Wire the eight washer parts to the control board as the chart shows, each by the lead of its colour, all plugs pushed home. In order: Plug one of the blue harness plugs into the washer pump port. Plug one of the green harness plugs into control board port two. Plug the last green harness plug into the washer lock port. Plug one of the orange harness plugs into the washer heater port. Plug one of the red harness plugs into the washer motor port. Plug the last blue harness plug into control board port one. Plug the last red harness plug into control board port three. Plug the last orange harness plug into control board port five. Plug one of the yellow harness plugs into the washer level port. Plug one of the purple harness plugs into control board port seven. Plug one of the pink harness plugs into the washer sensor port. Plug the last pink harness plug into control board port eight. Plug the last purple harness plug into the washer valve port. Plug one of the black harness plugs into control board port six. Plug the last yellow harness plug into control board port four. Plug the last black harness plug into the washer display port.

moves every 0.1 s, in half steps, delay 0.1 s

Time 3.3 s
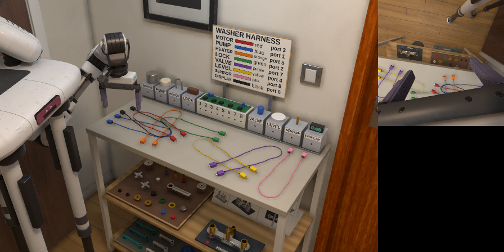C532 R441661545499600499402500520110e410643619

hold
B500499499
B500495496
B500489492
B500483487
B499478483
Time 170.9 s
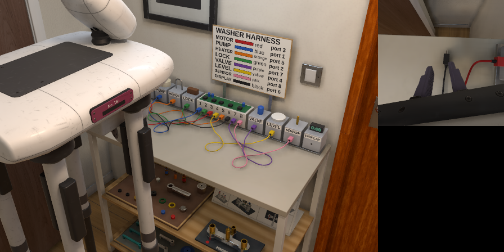C532 R429726684455588515532500595029e407656601

R498506501500508500500
R499512506500518500500
R498524511500528500500
R495532518500534500500
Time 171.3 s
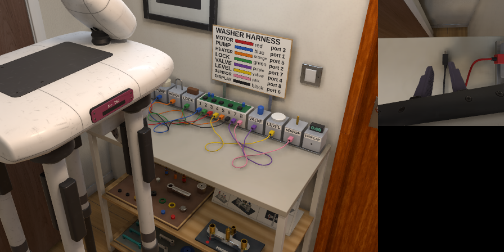C532 R429728685457588520542500591029e405657600

R488540518500530500500
R485540517500522500500
R487532514
R490522507
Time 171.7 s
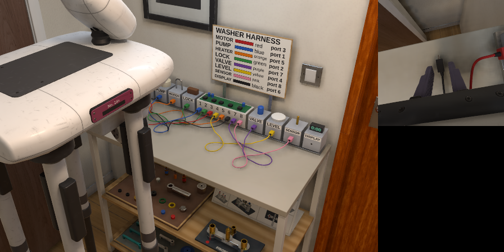C532 R427735689461588527556500583029e403660599

hold
hold
hold
R500500500502500499470
hold
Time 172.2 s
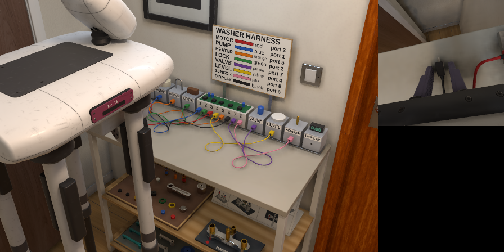C532 R426737689461588527556500583029e403661599

R500500500500500500500
hold
hold
hold
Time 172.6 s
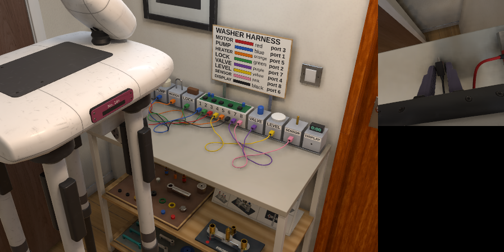C532 R426737689461588527556500583013e403661599

hold
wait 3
R500492500
R500482500
R501462494
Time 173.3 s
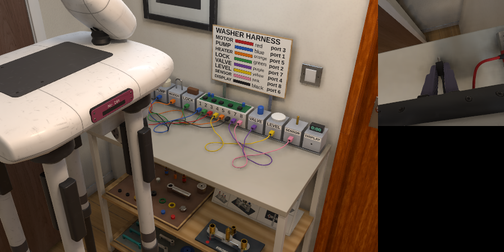C532 R426735689461588527556500583012e403660599

R503446491
R510434483500502500500
R519432475500506500500
R533440456500514500500
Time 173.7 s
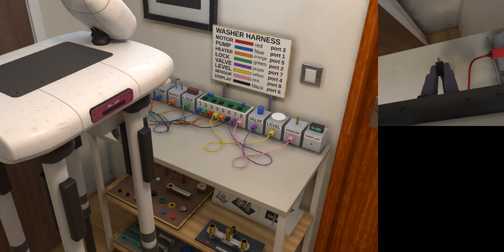C532 R428723686461588528558499582012e400653597

R543452436498520501500
R556468420498528501500
R566478409499532498500
R570482404499534498500
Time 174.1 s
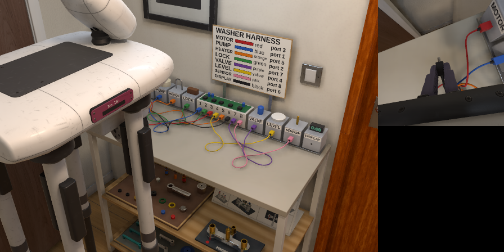C532 R439715671467588535572499570012e393645590

R572480404498534501500
R577484408498534501500
R581490410499534498500
R586494417499532498500
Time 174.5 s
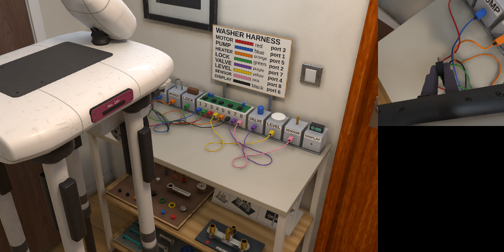C532 R454712652476587542586499550012e390640587

R591494420497530499500
R597496429498530501500
R596500431500528500500
R597500436500528500500
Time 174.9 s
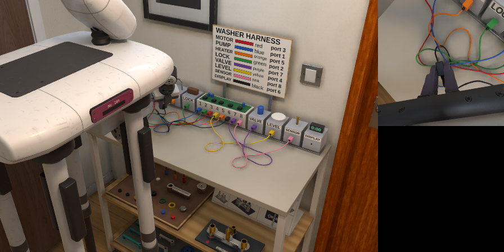C532 R473711637485587546595500531013e396639591

R598498435499528498500
R599498436499528498500
R598500437499530498500
R599500439500530500500
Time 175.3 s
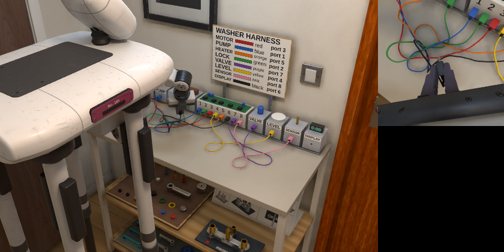C532 R491711625493588548599500514013e405639597

R601498438500528500500
R601496438499528498500
R601496438499528498500
R597498440499528498500
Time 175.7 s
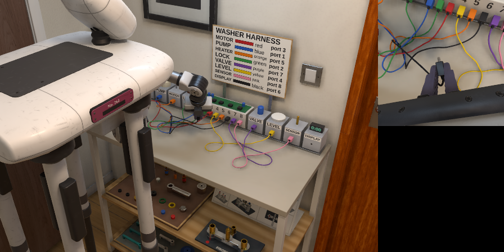C532 R514710611505588548600499491013e426639606

R592500444500526500500
R585504454500522500500
R580506462499518498500
R579506470499514498500
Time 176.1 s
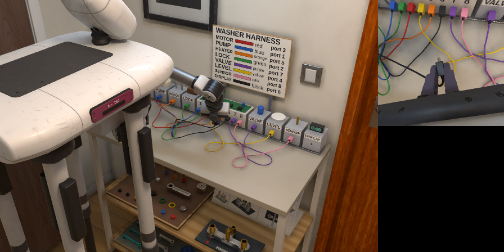C532 R530711602511588547597500477013e440640609

R578506473499514498500
R581506476500514500500
R579506477500512500500
R579506477502512499500
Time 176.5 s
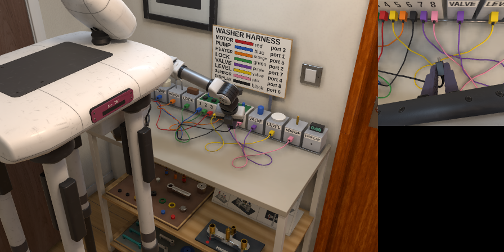C532 R546712597516588545595500468013e456642610

R578506475501514497500
R578506475499514498500
R579506477499512498500
R579506477500512500500
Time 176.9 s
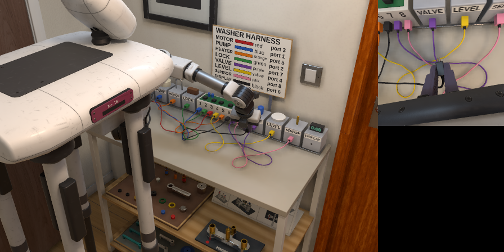C532 R564714591520588543591499458013e474645607

R579504474502512499500
R578504475502512499500
R577504478501512497500
R576506479499510498500
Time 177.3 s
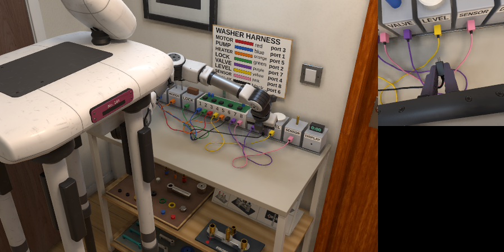C532 R580715586524587542587500451013e487648603

R573506479499508498500
R571508483500506500500
R569508484
R569508484500504500500
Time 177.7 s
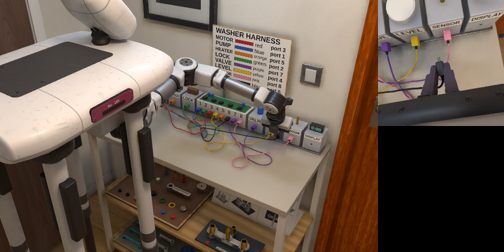C532 R595716583526588541585500447012e499651597

R571508483501504497500
R569508484501504497500
R569508484501504497500
R566510486500504500500
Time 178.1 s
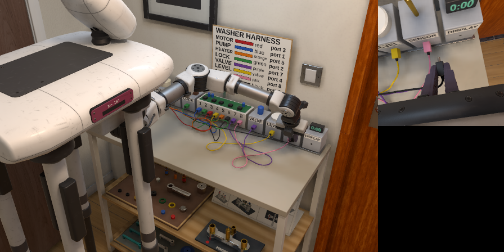C532 R609718580527588540583500445012e510654589

R561516487500504500500
R551524494
R540534499501502497500
R528538505
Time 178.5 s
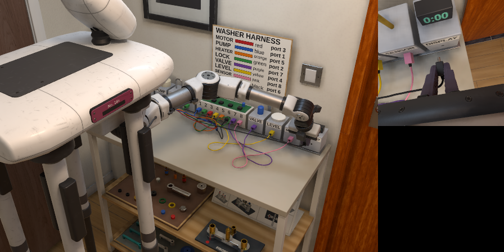C532 R619723578528588540582500443012e518659581

R516538506
R510528508
R505518504
R502508503
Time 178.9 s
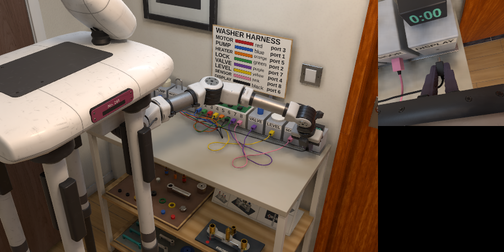C532 R622729580528587540582499443012e519662580

hold
hold
hold
R503500501
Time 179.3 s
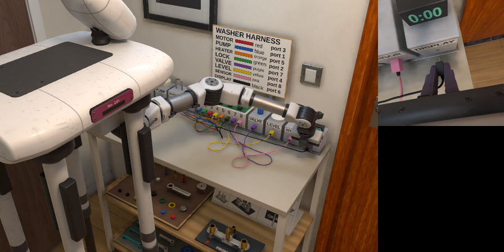C532 R622729580528587540582499443012e519662580

R505500504
R506500505
R507500507
R506500508
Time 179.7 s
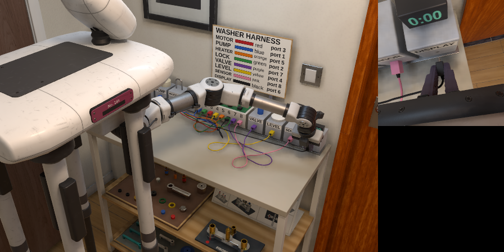C532 R623729581528587540582499443012e520663579

R506500508
R507500510
R507500510
R507500510
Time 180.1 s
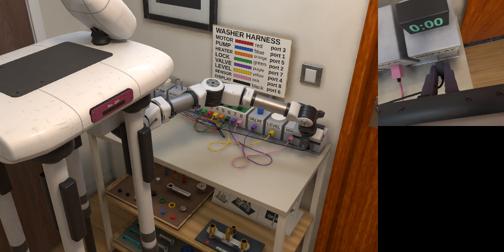C532 R624729583528587540582499443012e520663579

R507502510
R508500512
R509500513
R511500516
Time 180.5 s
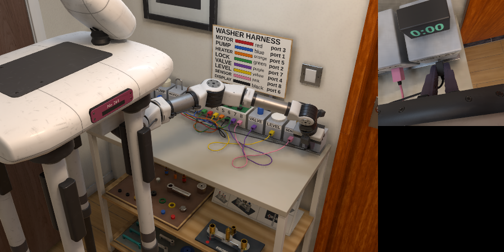C532 R625729584528588539582500443012e521663578

R512500518
R511502516
hold
hold
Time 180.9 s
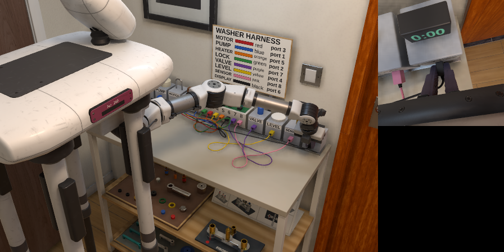C532 R625729584527588539582500443012e522664577

R505502507
R502502503502500499515
R501502502502500499511
hold
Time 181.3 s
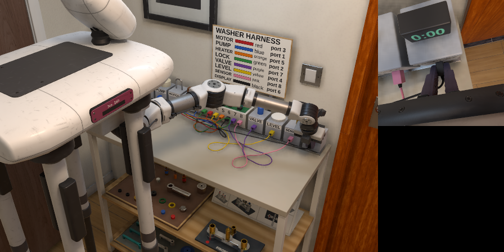C532 R625729584527588539582500443012e521664577

hold
hold
hold
R499498498
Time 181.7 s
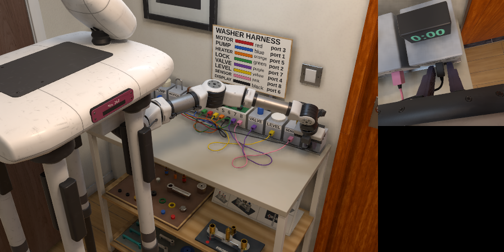C532 R626729585528587540582500443023e521664577

R496492498
R494482495
R489468488
R485454479500500500506
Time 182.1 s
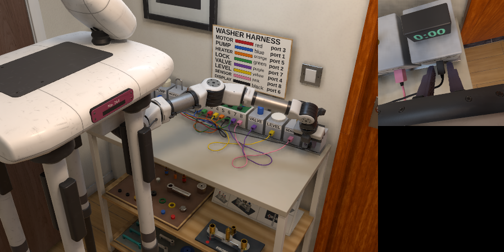C532 R624726583528587540582500443023e520662579

R479438473
R476426468500500500536
R472420459
R468420454
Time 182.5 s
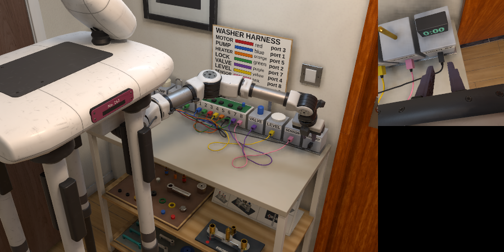C532 R620712577528587540582499443041e517653581

R469426451
R469436456
R476452465
R484470477
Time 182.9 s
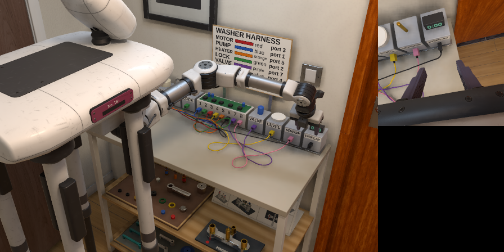C532 R613698568528587540582499443059e515645582

R492486488
R497496495
hold
hold
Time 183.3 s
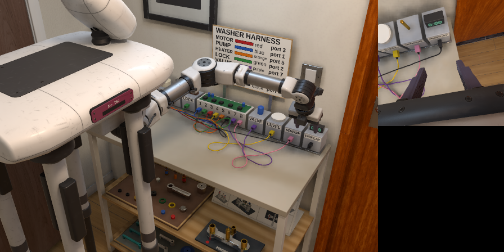C532 R612697566528587540582499443059e515644582

hold
hold
hold
hold
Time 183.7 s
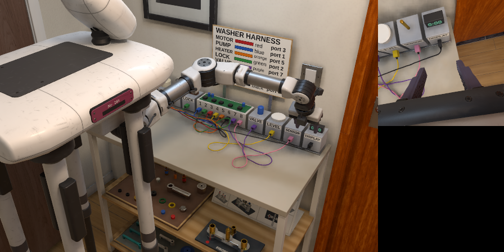C532 R612697566528587540582500443059e515644582

hold
hold
hold
hold
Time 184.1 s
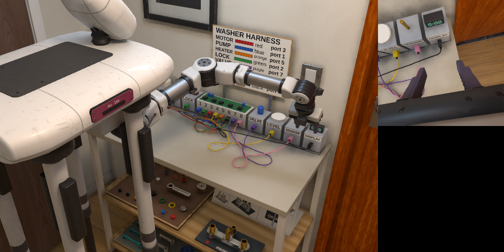C532 R612697566528587540582500443059e515644582

done
